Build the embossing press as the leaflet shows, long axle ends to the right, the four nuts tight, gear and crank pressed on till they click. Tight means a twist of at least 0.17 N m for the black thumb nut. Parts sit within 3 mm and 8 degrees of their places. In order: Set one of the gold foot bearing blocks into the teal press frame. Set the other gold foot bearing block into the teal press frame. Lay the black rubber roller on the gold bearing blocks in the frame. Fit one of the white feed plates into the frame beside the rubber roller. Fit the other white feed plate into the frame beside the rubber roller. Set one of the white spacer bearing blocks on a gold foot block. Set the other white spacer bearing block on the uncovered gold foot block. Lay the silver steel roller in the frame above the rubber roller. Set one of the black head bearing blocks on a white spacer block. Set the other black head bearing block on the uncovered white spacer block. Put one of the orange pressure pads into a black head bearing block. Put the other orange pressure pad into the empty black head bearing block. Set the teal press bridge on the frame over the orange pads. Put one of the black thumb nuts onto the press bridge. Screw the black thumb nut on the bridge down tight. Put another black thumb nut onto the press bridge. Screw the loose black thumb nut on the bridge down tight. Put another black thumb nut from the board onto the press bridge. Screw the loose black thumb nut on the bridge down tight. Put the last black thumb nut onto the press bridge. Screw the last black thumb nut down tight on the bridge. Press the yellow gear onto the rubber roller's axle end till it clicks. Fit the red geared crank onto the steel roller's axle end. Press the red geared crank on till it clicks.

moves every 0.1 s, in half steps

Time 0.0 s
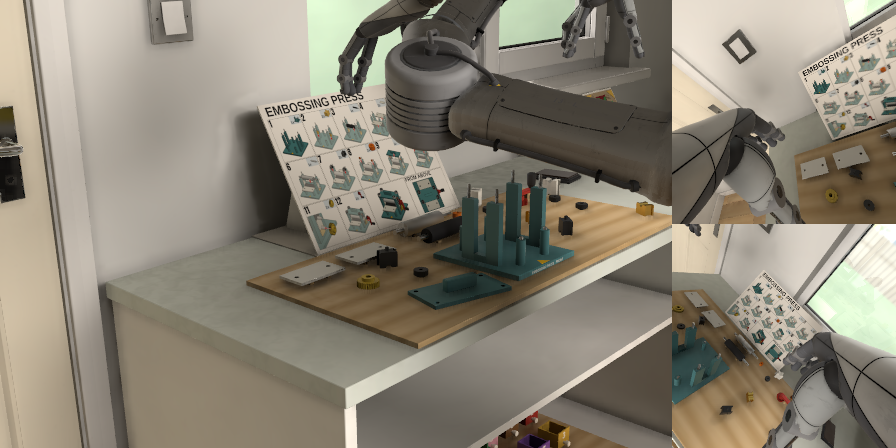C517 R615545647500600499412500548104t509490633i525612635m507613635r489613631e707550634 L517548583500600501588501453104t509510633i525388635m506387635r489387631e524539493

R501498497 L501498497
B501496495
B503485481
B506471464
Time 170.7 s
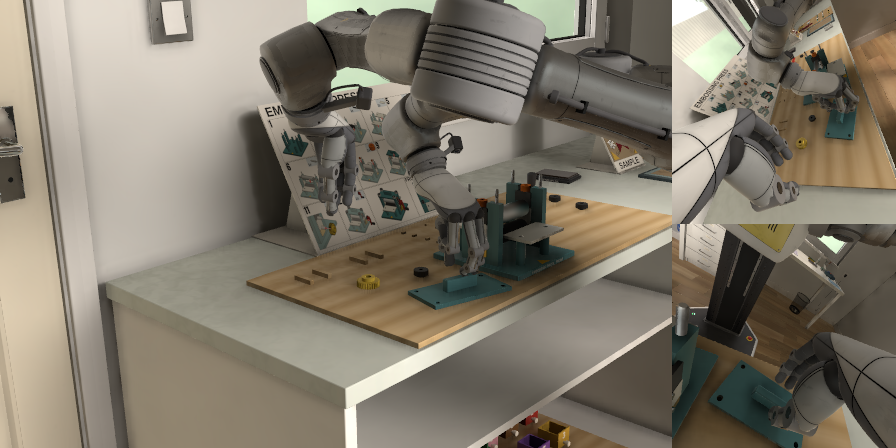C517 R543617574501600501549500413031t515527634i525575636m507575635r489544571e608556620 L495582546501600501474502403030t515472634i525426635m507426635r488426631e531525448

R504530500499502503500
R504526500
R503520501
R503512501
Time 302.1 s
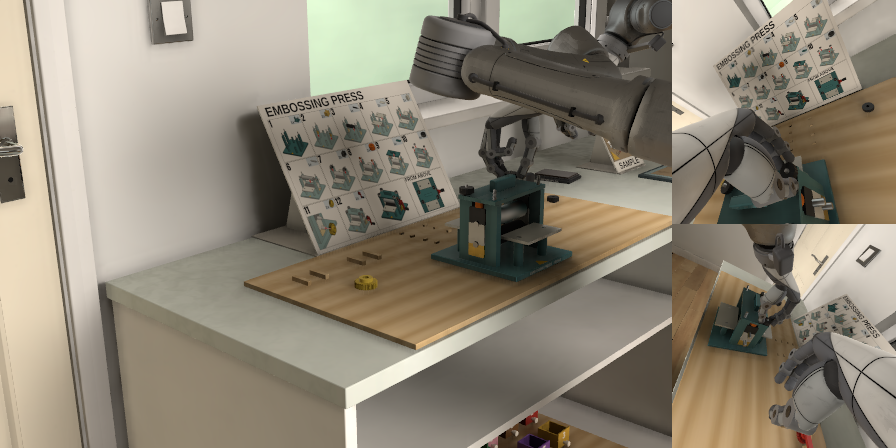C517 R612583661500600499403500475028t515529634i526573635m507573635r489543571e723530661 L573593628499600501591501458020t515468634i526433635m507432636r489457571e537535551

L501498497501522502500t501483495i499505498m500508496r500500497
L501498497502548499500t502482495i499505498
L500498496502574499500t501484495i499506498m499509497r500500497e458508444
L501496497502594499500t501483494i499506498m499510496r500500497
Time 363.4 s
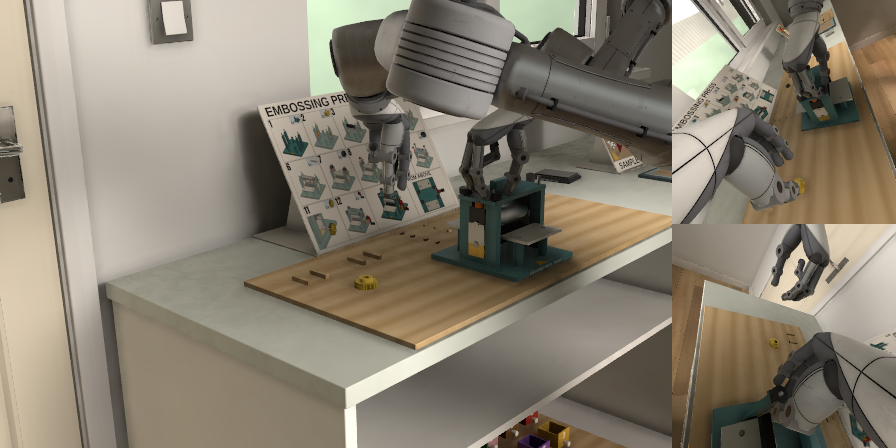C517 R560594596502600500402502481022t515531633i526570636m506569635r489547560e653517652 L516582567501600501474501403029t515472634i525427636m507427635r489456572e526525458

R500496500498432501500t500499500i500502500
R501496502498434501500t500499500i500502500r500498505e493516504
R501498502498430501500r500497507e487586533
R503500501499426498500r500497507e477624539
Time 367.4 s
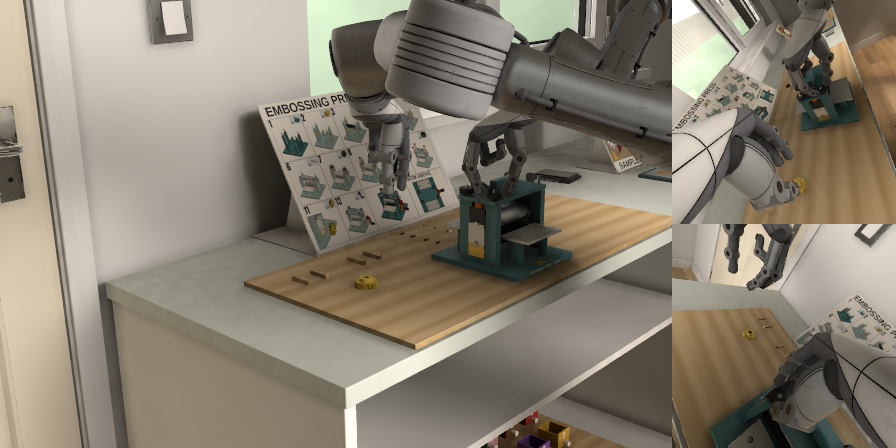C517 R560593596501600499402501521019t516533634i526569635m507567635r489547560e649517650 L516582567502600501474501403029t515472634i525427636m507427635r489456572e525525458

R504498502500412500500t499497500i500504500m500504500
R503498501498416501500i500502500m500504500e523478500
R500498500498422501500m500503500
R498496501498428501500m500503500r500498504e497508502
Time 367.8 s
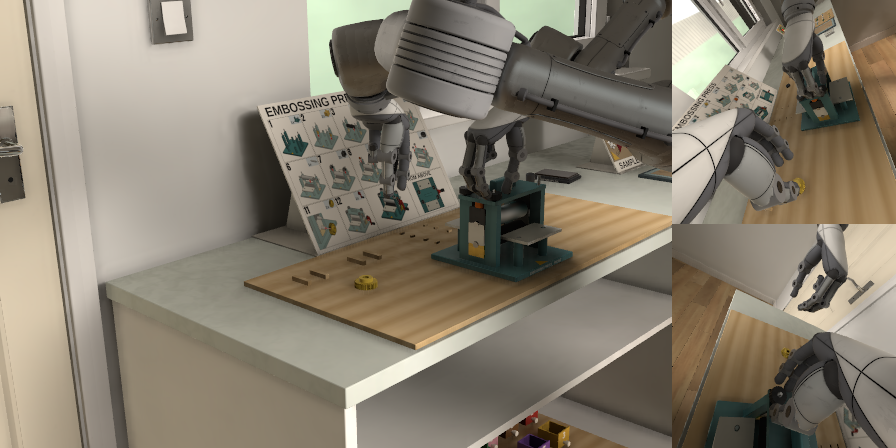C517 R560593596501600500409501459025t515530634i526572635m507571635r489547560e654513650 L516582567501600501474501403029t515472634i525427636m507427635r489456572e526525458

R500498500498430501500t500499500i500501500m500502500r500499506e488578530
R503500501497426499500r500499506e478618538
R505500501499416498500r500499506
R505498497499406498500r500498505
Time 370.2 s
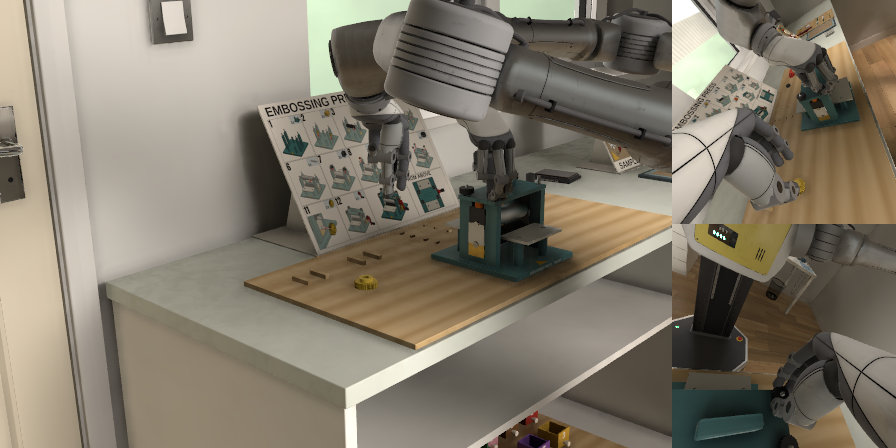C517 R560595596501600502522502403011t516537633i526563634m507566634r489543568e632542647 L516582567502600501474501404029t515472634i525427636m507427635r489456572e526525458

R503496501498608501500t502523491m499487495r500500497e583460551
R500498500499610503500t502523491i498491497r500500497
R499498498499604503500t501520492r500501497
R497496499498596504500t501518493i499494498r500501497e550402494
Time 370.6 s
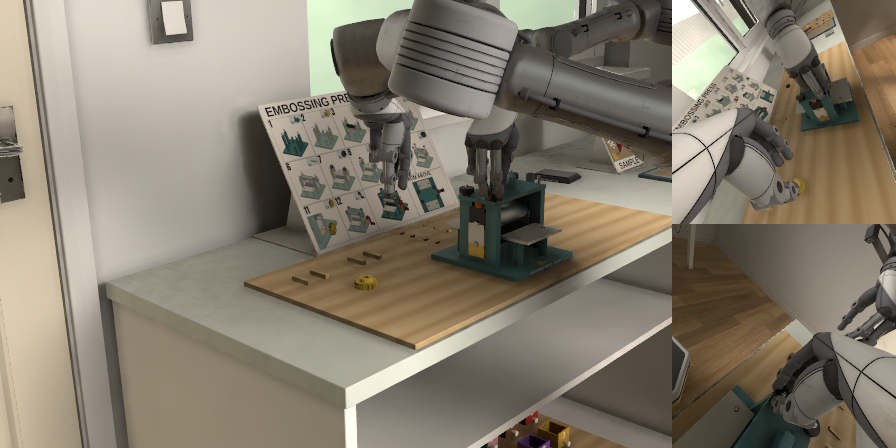C517 R561595596503600501446503416007t517540633i525560633m507565635r489543564e649530655 L516582566501600501474501403029t515472634i525427636m507427635r489456572e526525458

R497496502498586504500t501516494i499496499r500501497e533384469
R498496504499576503500t500515495i499498500m499489496r500501498e519408466
R500498504499570503500t500514495i499500500m499491496e510478494
R502500503501574502500t500513496m498491497r500502499e504548527
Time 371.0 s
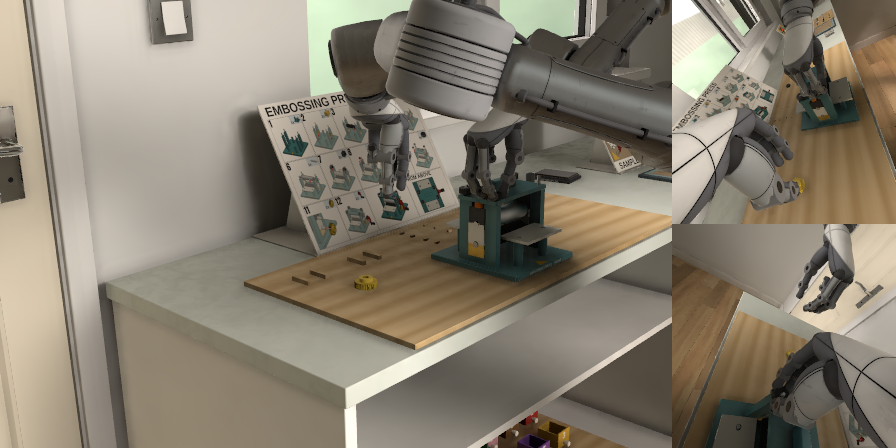C517 R560594596503600499406502466011t516537634i526563635m508566635r489545561e654513650 L515582566502600501474501403029t515472634i525427636m507427635r489456572e525525458

R502500503501590502500t500511497i499499499m499493497e485568525
R500500504499598503500t500511497i499497499
R500500504499586503500t500508497i499495498m500491496
R502500503501564502500t500510497
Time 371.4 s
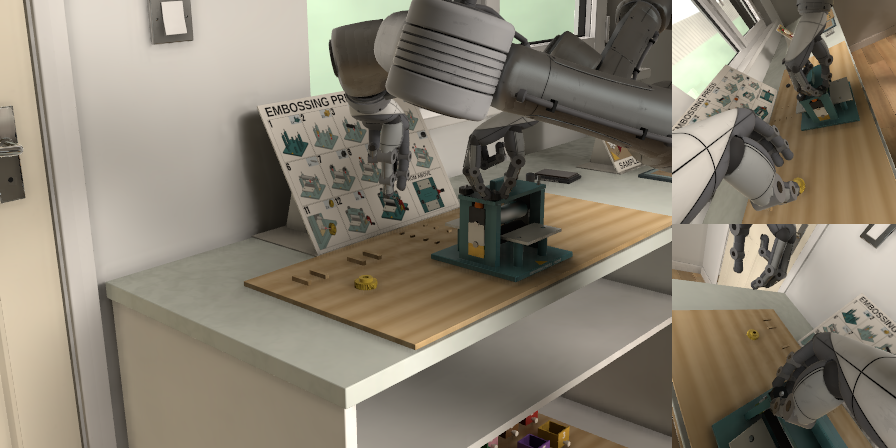C517 R560594596500600497405501530012t516537634i527564635m507565635r489546561e648521652 L516582567502600501474501403029t515472634i525427636m507427635r489456572e525525458

R503500501503532501500t500511497m499493497
Rt501514496m499493497
Rt501515495
Rt501515495m500492497
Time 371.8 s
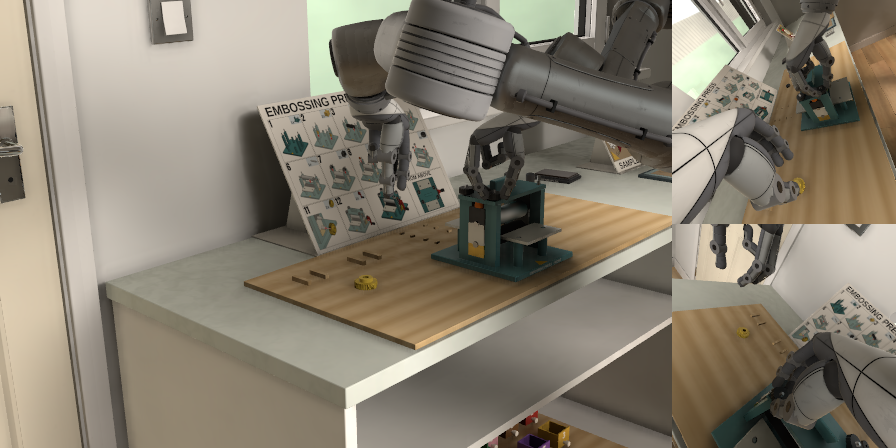C517 R560594596500600498407501537013t516535634i527564635m506565635r489546561e645521650 L516582567502600501474501403029t515472634i525427636m507427635r489456572e525525458

R504498502502502499500t501509497i498496499m500495498
R504498502502508499500t500502500i500499500m500499500
R504498502500502500500t500499500i500500499m500500499
R504496502500474500500i500500499
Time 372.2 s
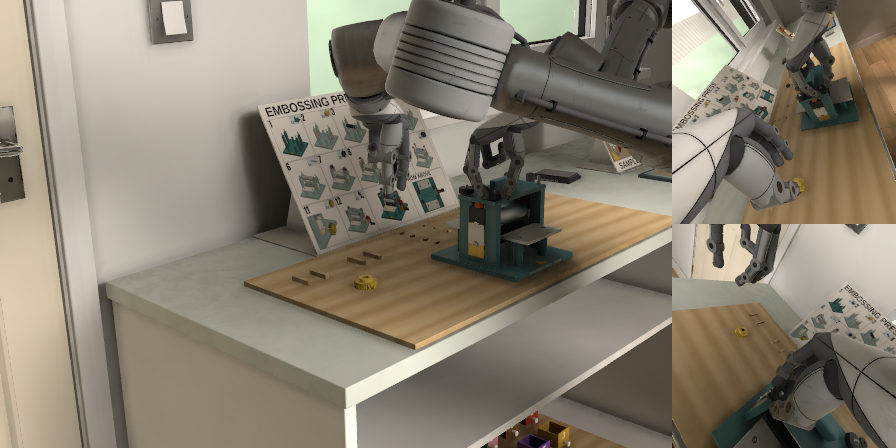C517 R560594596500600498407501536017t516533635i528565635m507567635r489546561e645521649 L516582566502600501474501403029t515472634i525427636m507427635r489456572e526525458

R503496501502444499500i499501500m500500499e531506521
R503496501500418500500t500499500m500501500
R504494500498408501500t499497500i499503500m500504500e542496520
R503494498498414501500t499494500i499506500m500507501r500498504e525472499
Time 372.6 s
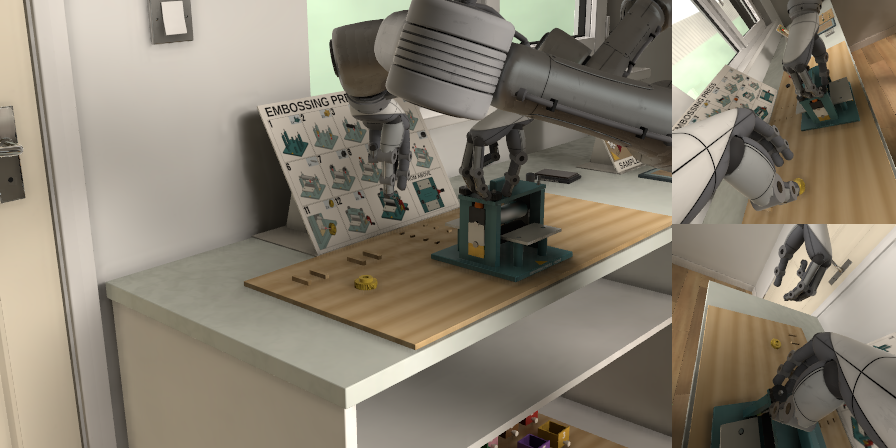C517 R560594597502600500402502478022t515531635i527570635m506570635r489546561e653521654 L516582567501600501474501404029t515472634i525427636m507427635r489456572e526525458

R502494499499422503500t499496499i499506499m500507500r500499506
R500492500499426503500t500498500i499504500m500503500r500499506e497508502
R500494500498426501500i499501500r500499506e486572524
R502498499498424501500m500498500r500498505e473614530
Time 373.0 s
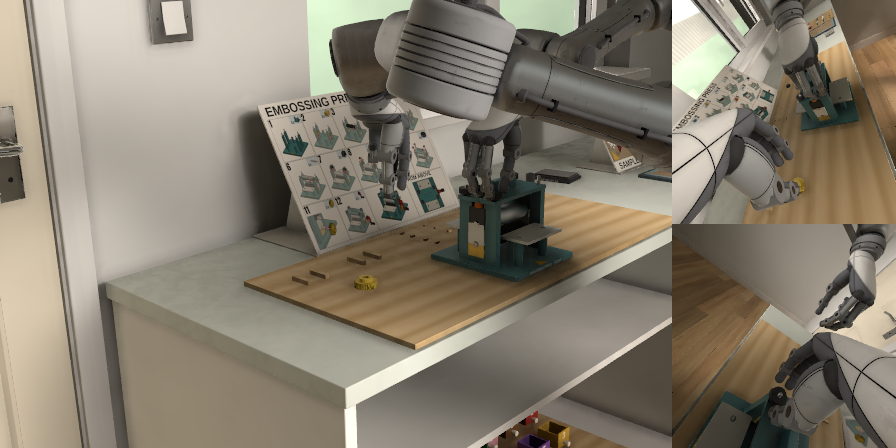C517 R560594596501600501429502430030t515528634i526574635m506574635r490544568e653523655 L516582566501600501474501403029t515472634i525427636m507427635r489456572e526525458

R503500501498414501500i500499500
R502498499499406498500
R501496495497412499500
R501496495497428499500
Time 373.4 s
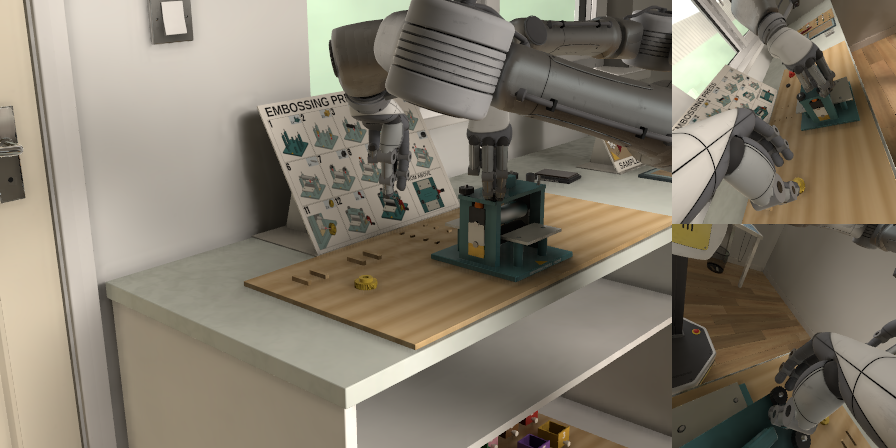C517 R560594596500600501484501401029t515528635i526573635m506573635r489543571e643542655 L515582566501600501474501403029t515472634i525427636m507427635r489456572e526525458

R503498498500456500500
R502498499500482500500
hold
R503498501
Rt500502500
R502500499t501505500i500497500m500496500
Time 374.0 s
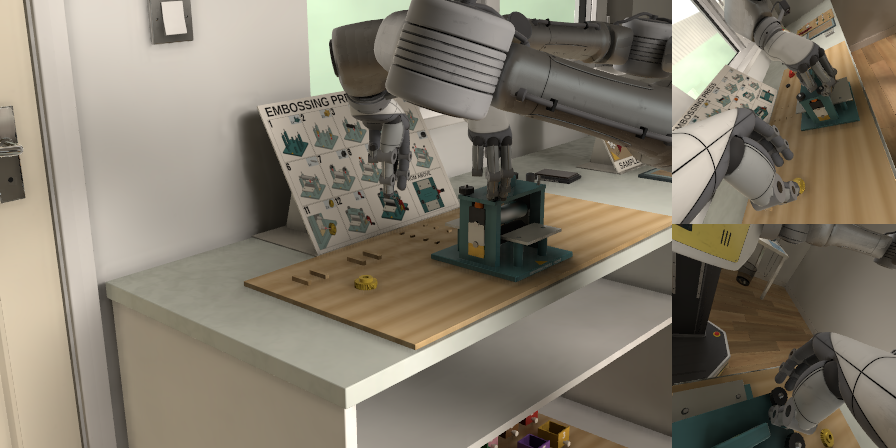C517 R560594596501600501498501400029t515528635i526573635m506573635r489543571e638545652 L516582567501600501474501404029t515472634i525427636m507427635r489456572e526525458

R500504500t501506500i500493500
Rt501505500i500491500m500495500
R502500499t500500499i500496500m500495500
Ri500501500m500495500
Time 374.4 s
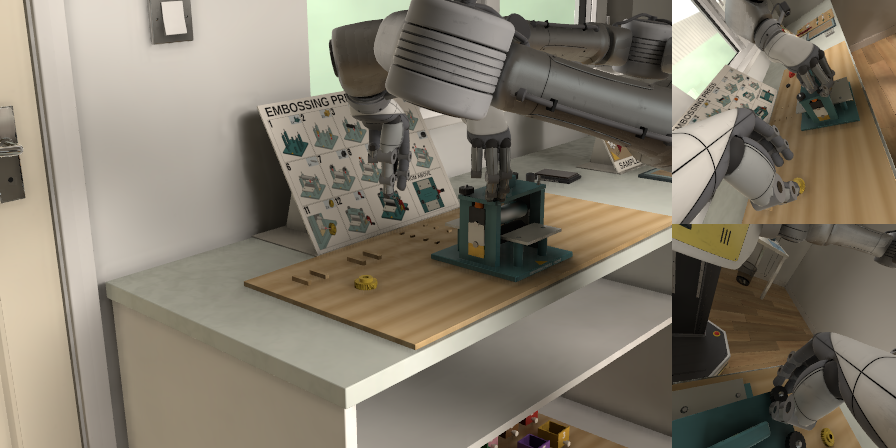C517 R560594596501600501498501400019t515532635i526567636m506568635r489543571e638545652 L516582567501600501474501403029t515472634i525427636m507427635r489456572e526525458

R503500501500502500500t501505498i499498499m500499499
R504500502500520500500t502519495i498492498m500495497r500501498e514490508
R504500502500544500500t502523493i498489497m500493496r500500497
R503498501500570500500t502522494m500491497r500500497
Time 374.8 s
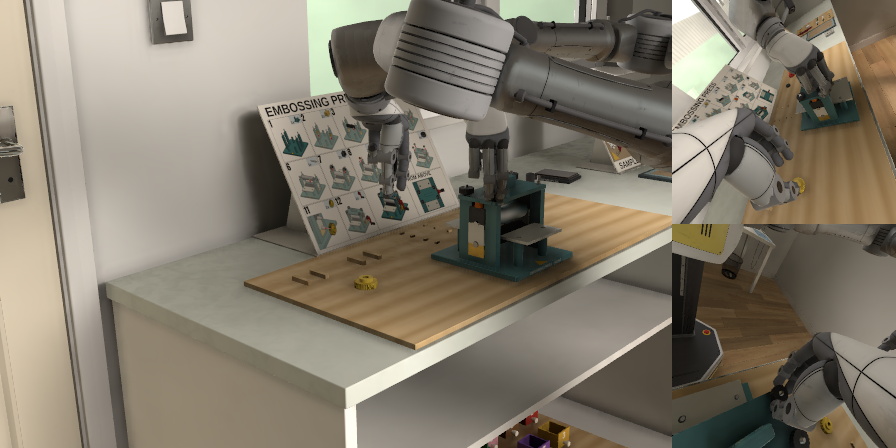C517 R560595596501600501482501402016t516535634i526567635m507567635r489544569e642543654 L516582567502600501474501404029t515472634i525427636m507427635r489456572e526525458

R503498501501588502500t502523492i498487496m500490496r500500497e560444523
R502498499499590503500t502522492i498488496m500492497r500500497
R502500499499584503500t502523491i497487496m499491496r500500497e538416494
R502500499499580503500t502522491i497489496r500501497
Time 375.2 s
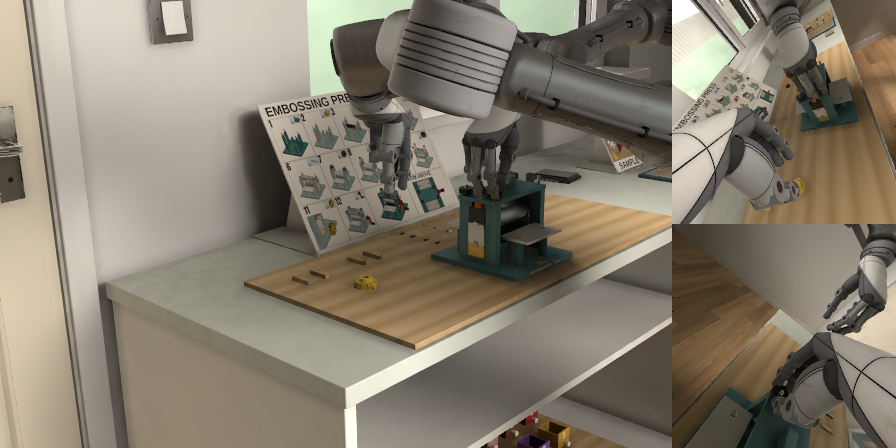C517 R560595597502600501426502433007t517539633i526563635m506563634r489543565e652527656 L516582567501600501474501403029t515472634i525427636m507427635r489456572e526525458

R501500497498578501500t502520493m500492497r500501497e513478499
R501500497498578501500t501517494i498491497m500494498r500501497e499538514
R500500500499588503500t501516495i499494498m500495498r500501497
R499500505501596502500t501514496i499498500
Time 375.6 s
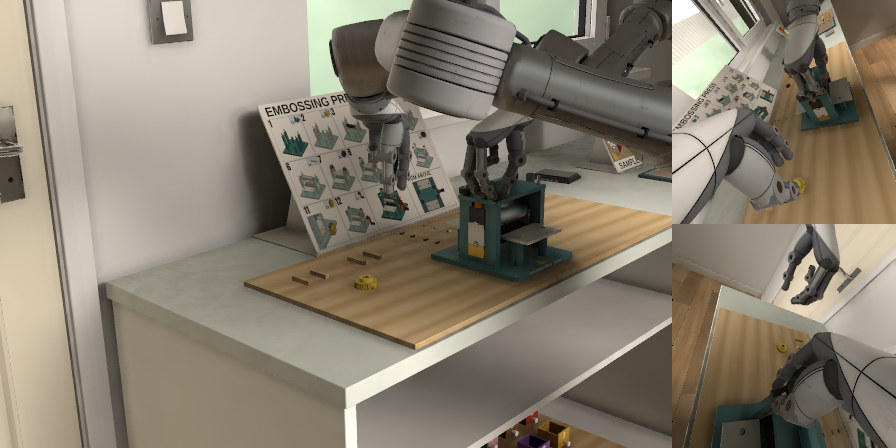C517 R560595596502600499403501478009t517538634i526560634m506565635r489545562e653528656 L516582566502600501474501403029t515472634i525427636m507427635r489456572e525525458

R499500505501586502500t501511497m500494498r500501499
R499500503501570502500t501510497i499498500r499501499
R500500504502544499500t501509497i499498499m500496498
Rt501509497i499499499m500496498
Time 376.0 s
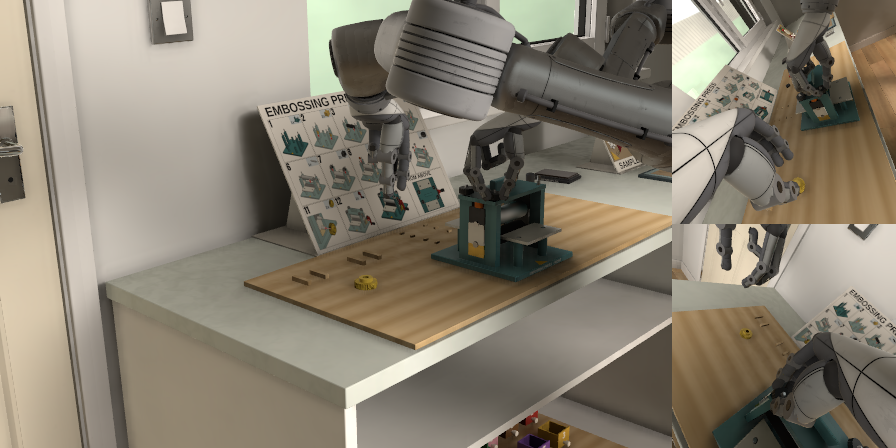C517 R559595596500600498407500536011t516537634i526562635m506565635r489546560e645528652 L516582566502600501474501403029t515472634i525427636m507427635r489456572e525525458

Rt501507498i499498499m500497499r500500501
Rt501509498r501500502
Rt502510498m500496499
R503498505502506499500t501504499i500499500m500499500r500500499
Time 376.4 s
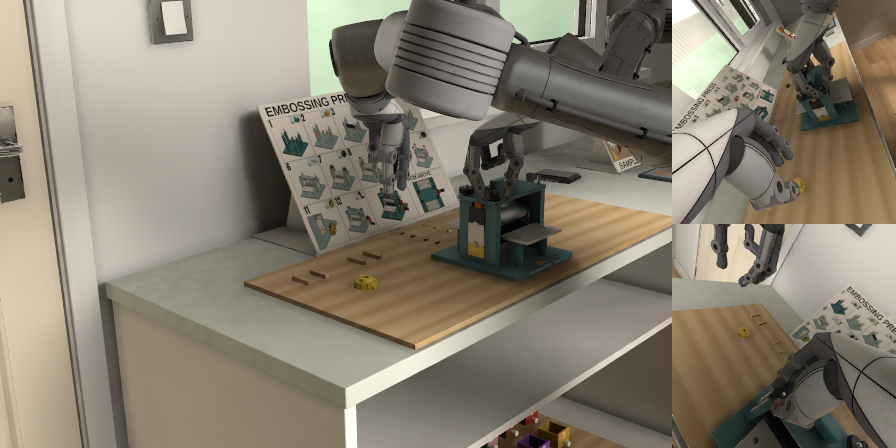C517 R559595596500600498407501537011t516536634i525562635m506565635r489546561e644528652 L516582567501600501474501403029t515472634i525427636m507427635r489456572e525525458

R503498505502510499500t500499500i501500500m500501500
R503498505502488499500i500501500m500501500
R503496505502458499500t500500499m500501499e528510521
R506496506500430500500t500500499i499501499m500501499
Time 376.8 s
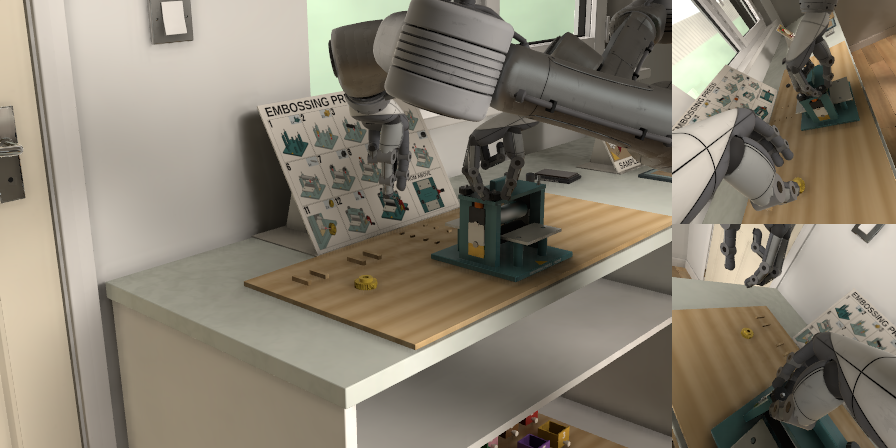C517 R559595596500600499405501532017t516533635i526564635m506566635r489546560e647528653 L515582566502600501474501403029t515472634i525427636m507427635r489456572e525525458

R505496504500410500500t500500499i500502499m500503499e547504526
R504496502500406500500t499495500i500506499m500507500r500499502
R504494502498412501500i499507500m500508501r500499506e521472500
R502494503498416501500m500505501r500498508
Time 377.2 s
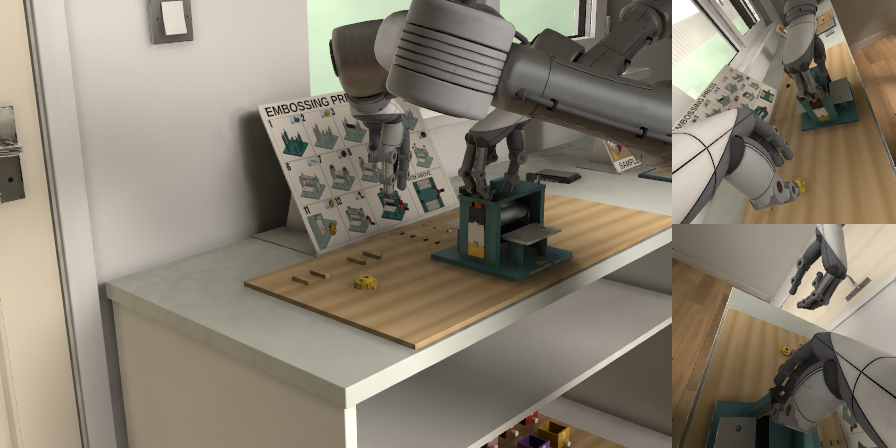C517 R560594596501600500408501461027t515529634i526571635m506573635r489545562e654525656 L516582567501600501474501404029t515472634i525427636m507427635r489456572e526525458

R499492503498420501500t500499500i500502501m500500501r500498507e487534505
R500496500498420501500r500499505e470586513
R503500501499414498500r500500503
R503500501499406498500
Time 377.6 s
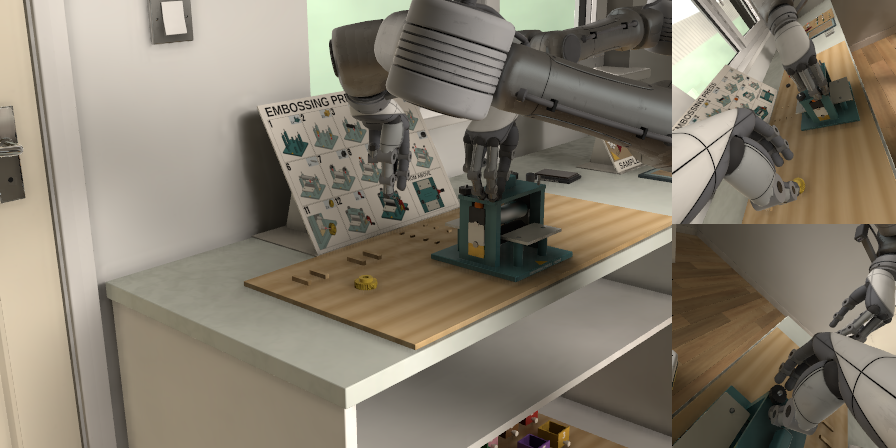C517 R560594597500600501447501415029t515528634i526573636m506573636r489544570e650537657 L516582567501600501474501403029t515472634i525427636m507427635r489456572e526525458

R502498496497412499500r500500501
R504498495497428499500
R505496497498454497500
hold
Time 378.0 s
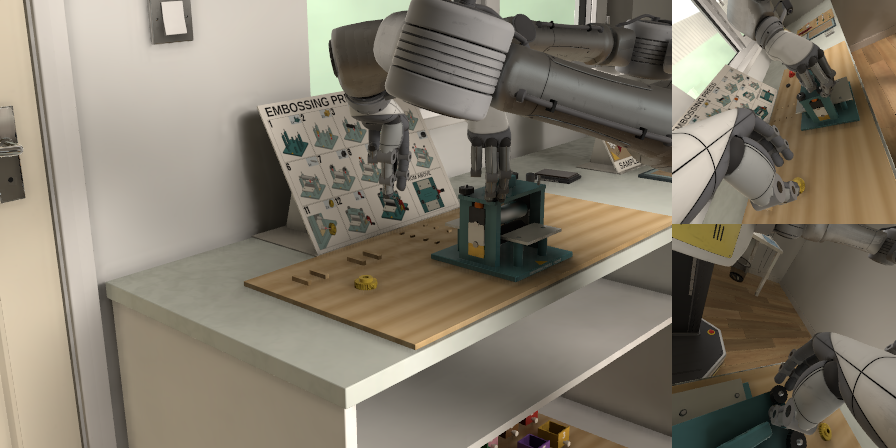C517 R560594596499600500493500400029t515528634i526573636m506573636r489544571e639546653 L516582567502600501474501403029t515472634i525427636m507427635r489456572e526525458

hold
hold
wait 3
R502498499
hold
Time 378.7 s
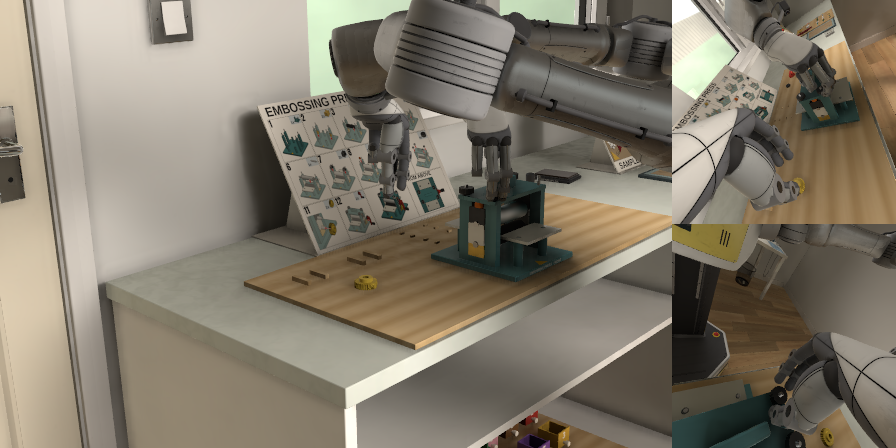C517 R560594596501600500498500400029t515528634i526573636m506573636r489544571e638546652 L516582567502600501474501403029t515472634i525427636m507427635r489456572e526525458

hold
R503502498501500502500t500501500i500498500m501498500
R503504498t501505500i500494500m501494500
R503502498i500494500
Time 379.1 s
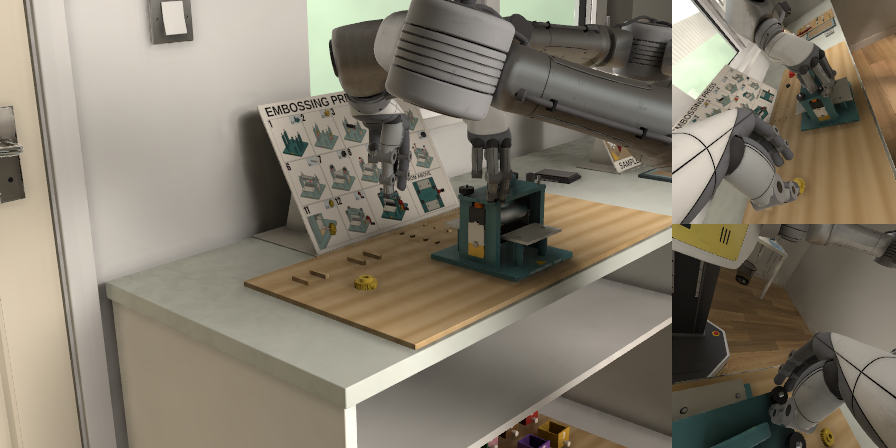C517 R560594596500600501498501400025t515530634i526571636m507571636r489544571e638546652 L516582567502600501474501403029t515472634i525427636m507427635r489456572e526525458

Rt501505500i500493499m500494499
R504500500t500500499i500497500m500498500
R505500501500502500500t501512497i499493498m499493497r500500499
R503500501500524500500t502523492i498489496m499489495r500500497
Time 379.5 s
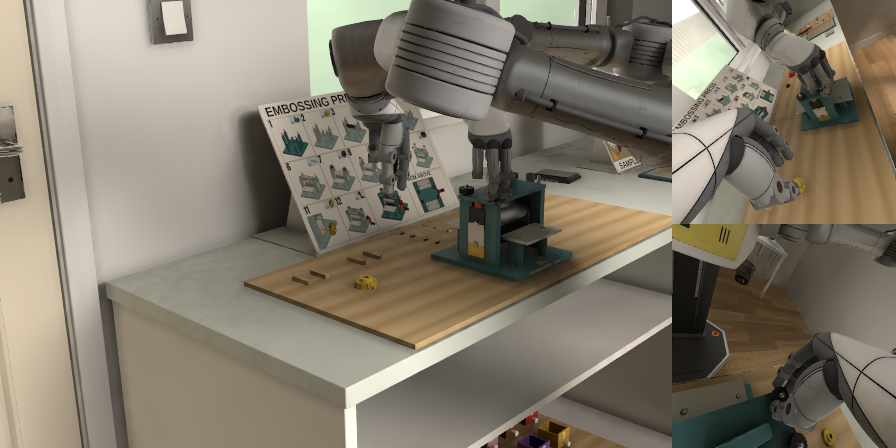C517 R560595596500600500497501400015t516534634i526565635m507566635r489544571e639546652 L516582567502600501474501403029t515472634i525427636m507427635r489456572e526525458

R502500499500550500500t502525491i498488495m499487494e534478519
R503498498501574502500t502522491r500500497
R503498498501590502500t502522492r500500497
R502498499499592503500t502521492i497491497r500500497
